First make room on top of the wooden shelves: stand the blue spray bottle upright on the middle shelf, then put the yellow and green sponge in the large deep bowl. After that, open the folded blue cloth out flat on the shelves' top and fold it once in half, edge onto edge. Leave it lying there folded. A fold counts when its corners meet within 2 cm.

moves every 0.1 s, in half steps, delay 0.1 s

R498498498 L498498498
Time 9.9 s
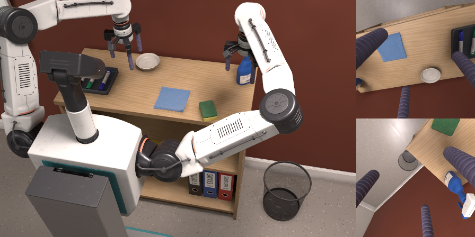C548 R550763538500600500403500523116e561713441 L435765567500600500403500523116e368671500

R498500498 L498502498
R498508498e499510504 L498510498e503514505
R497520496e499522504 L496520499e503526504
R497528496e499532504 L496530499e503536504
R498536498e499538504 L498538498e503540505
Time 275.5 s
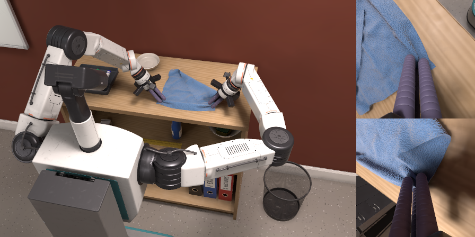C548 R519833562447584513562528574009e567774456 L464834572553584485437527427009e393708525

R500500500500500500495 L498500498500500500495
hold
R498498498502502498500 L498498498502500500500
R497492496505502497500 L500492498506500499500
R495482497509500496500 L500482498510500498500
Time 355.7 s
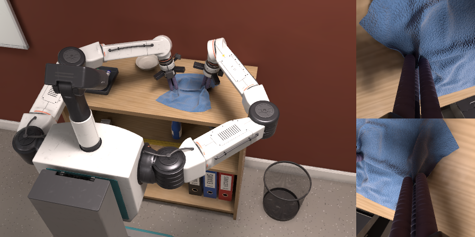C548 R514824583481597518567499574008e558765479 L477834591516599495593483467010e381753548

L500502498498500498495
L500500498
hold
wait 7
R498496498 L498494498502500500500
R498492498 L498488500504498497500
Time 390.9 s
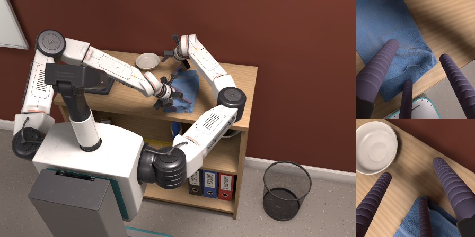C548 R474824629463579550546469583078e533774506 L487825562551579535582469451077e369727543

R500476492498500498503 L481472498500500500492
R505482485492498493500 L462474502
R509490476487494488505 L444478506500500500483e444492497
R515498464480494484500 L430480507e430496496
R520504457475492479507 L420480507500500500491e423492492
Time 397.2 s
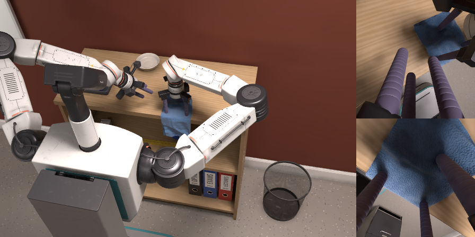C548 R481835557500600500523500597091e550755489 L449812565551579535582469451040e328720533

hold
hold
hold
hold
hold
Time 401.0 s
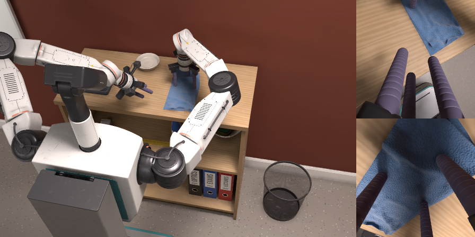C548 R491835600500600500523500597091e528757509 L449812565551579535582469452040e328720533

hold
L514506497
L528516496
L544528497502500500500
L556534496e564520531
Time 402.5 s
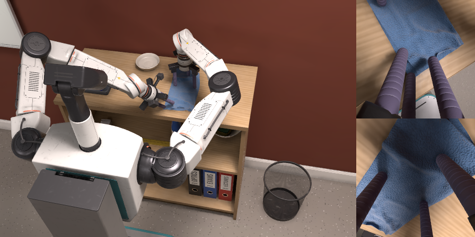C548 R491835600500600500523500597091e528757509 L471830565551579535582469451040e354730545

L502502498
hold
L504500499
L506500499
L507500496
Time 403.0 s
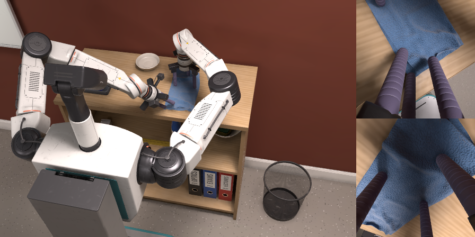C548 R491835600500600500523500597091e528757509 L472830565551579535582469451040e354731545

L507500496
L507500496
L507500496
L506500499
L504500499
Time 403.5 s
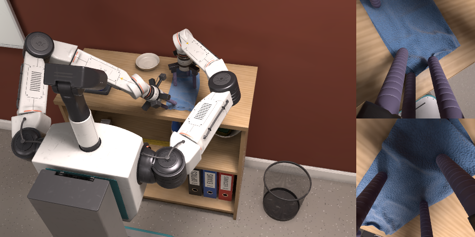C548 R491835600500600500523500597091e528757509 L474830564551579535582469451040e357731545

L502498500
L500494500
L498488498
L496482499
L485478499
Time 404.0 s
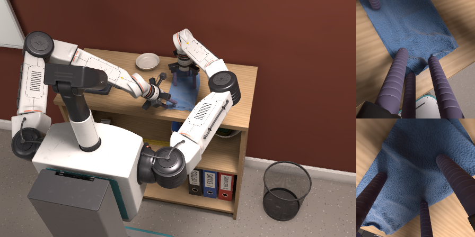C548 R491835600500600500523500597091e528757509 L474828564551579535582469451040e357730545

L469472500e467484491
L451464500e448482486
L439460501e435478481
L435458501e431478476
L437458501e433480473
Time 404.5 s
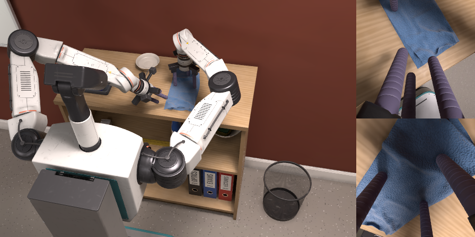C548 R491835600500600500523500597091e528757509 L463819565551578535582469451040e345724541

L449466501e444484477
L463476500e464490483
L482490500e484496493
hold
L500500500
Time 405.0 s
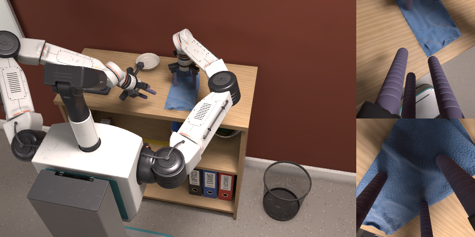C548 R491835600500600500523500597091e528757509 L452813565551578535581469451040e332720535

hold
hold
L511500496505500505503
L525504495513500512505
L541508491520500518500e586484512
L550510487525500521504e605490515
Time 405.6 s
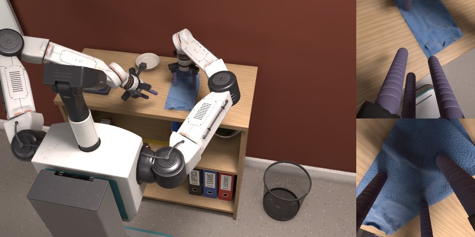C548 R491835600500600500523500597091e528757509 L455814565548579539583475450044e338718535

L555510488525500523500e613496511
L555510488525500523503e619494501
L555510488525500523500e620498495
L555508488527500521503e619500485
L552508487527500521500e613510482
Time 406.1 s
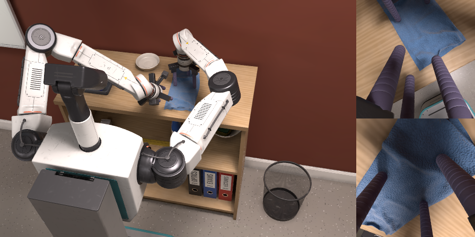C548 R491835600500600500523500597091e528757509 L470817563530577557585506447051e369715537

L552508487525500523500e612514476
L551510489523500522500e609514467
L549512492522500518500e600516462
L540514496517498513500e578522471
L529520500507496505503
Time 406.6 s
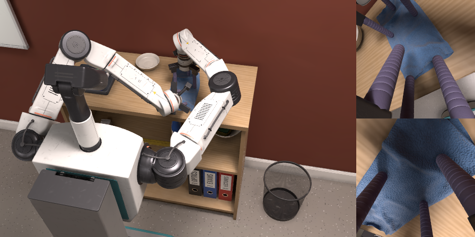C548 R491835600500600500523500597091e528757509 L485820560515566573580535452054e399718529

L519524504502496500500
L513524505500496498500e519536510
L509520502e508536517
L502514502500498498494e502524512
L498510500
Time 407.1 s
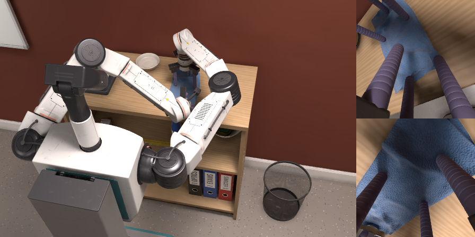C548 R492835600500600500523500597091e528757509 L491827561511565576581538456057e408725528

L496508499502500498494
L494508499
L494508499
L496508499500500500497e498514509
L496508499e495522515
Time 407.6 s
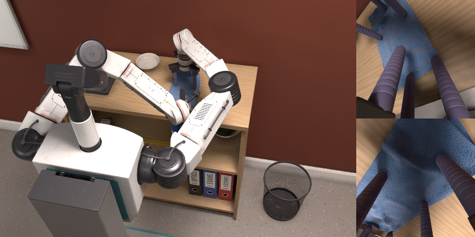C548 R492835600500600500523500597091e528757509 L491830561511564576582537457049e409727529

L496504499500498500500e495520513
L496502499500498500497e497510507
L498504498
L500502498500500500497
L502502498
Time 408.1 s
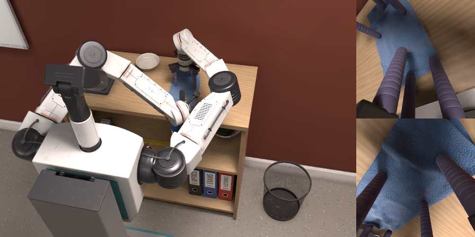C548 R492835600500600500523500597091e528757509 L490831561510564576583537457043e408730530

L502502498500500498495
L501504496
L501502496500498500495
L503504495e503516505
L504502497500500498496e495520513
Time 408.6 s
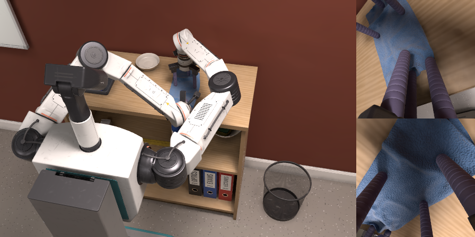C548 R492835600500600500523500597091e528757509 L491832561510564576583537458030e409730530

L502504498e496518511
L501502496498500498497e501512504
L503502495e502508502
L502502498500498500500e504508501
L500502498
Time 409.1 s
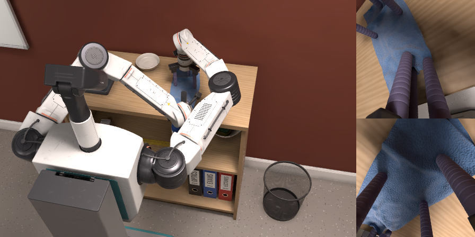C548 R492835600500600500523500597091e528757509 L492832560511564576583536458022e409732531

hold
hold
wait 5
L500502498498500498497
hold
L500504498500502500496
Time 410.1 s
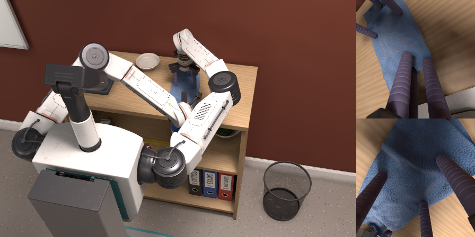C548 R492835600500600500523500597091e528757509 L493832560510564576584536459022e409733531

L500502498500502500500
L499502496
L500502498498500498500
hold
L497500496
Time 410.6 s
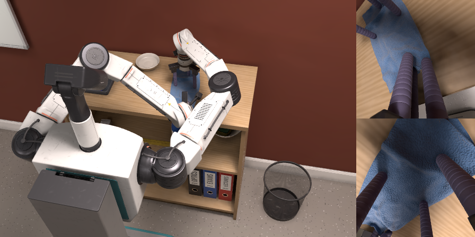C548 R492835600500600500523500597091e528757509 L493832560511564576584535458018e409733531

L497498495
L497492495
L497486495
L497484495
L497482495
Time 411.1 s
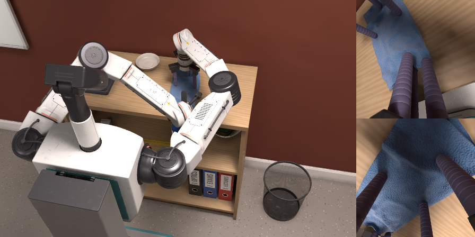C548 R492835600500600500523500597091e528757509 L493831559511565575584535458018e409732531

L492480493500498500500
L486478493500498502500
L478470490e484484501
L469462488500500502503e475478505
L463462491498500500500
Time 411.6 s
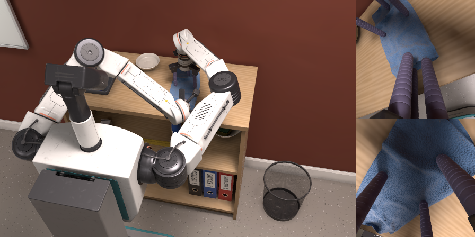C548 R492835600500600500523500597091e528757509 L489824557510565576584536458018e406727530

L458464497496500499506
L449474503488502492500
L441480510480502484503
L436484518477502478500e380486533
L435486520477502476504e381476517
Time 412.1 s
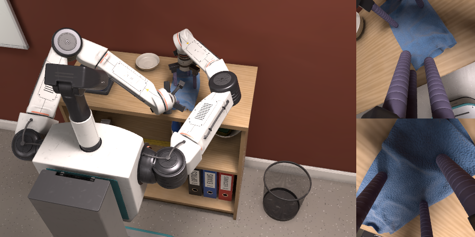C548 R492835600500600500523500597091e528757510 L476817557517571568585523454027e388719535

L436486518475502477500e382472502
L438486517475504477504e380474495
L438486517474504475500e381480488
L436484518474502475503e384486482
L436484518475502477500e393490476
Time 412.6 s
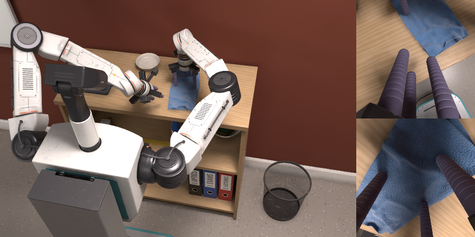C548 R491835600500600500523500597091e528757509 L458813563537579549586491449038e355711534

L442484514475504479500e406492471
L455486511480504484500e426502479
L471490508487502488500
L486496503
hold
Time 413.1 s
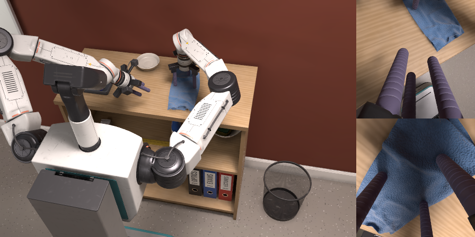C548 R491835600500600500523500597091e528757509 L446810566551578535581469451038e330710528

hold
hold
hold
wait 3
R500496498
R500488498
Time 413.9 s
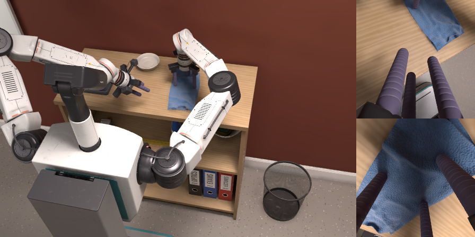C548 R491835600500600500523500597091e528757509 L446810566551579535581469451038e330711527

R502476498
R502464498
R509456494502500500500
R518456488504500499503
R535456480508500500500
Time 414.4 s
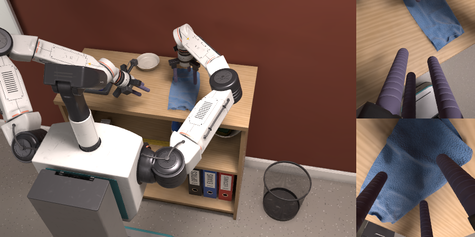C548 R493826600500600501523499597091e529753508 L446810566551579535581469451038e330711527

R551460473513500501505e556494455
R568462465515500503500
R575466460517500503500
R577464459517500503500
R577462459516500501503
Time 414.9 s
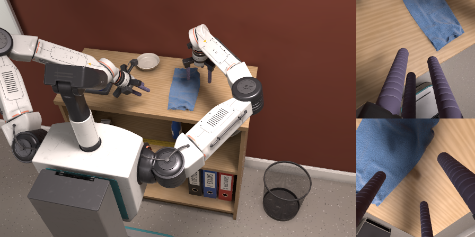C548 R510816592498599515523486596096e546750493 L446810566551579535581469451038e329711527

R579464459516500501500
R577466459517500503500
R568470463515500503500
R557474468513500501500
R540480477508502500500
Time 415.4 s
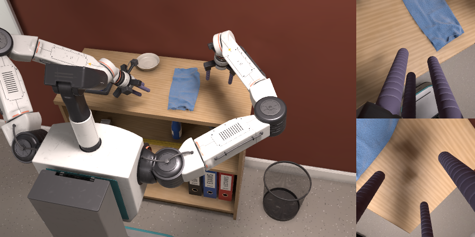C548 R531807581496595531523471593099e562751469 L446810566551579535581469451038e329711527

R524486487504500499500
R509492494502500500500
hold
hold
hold
hold
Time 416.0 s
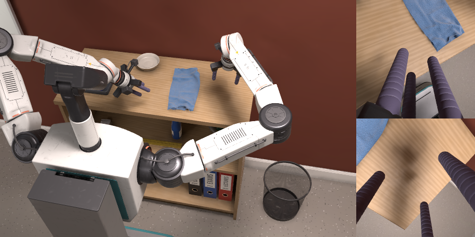C548 R536805579496594534524468592099e565751462 L446810566551579535581469451038e330711527

hold
R496496499
hold
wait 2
R489500506502500498500
R477504519503502495500
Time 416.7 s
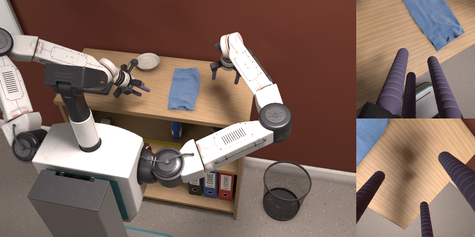C548 R536805579496594534524467591099e565751463 L446810566551579535581469451038e330711527

R462508535505502495500e486508540
R451510547509502492500
R444512553508504490500
R440512556510504490500
R440512556510504490500
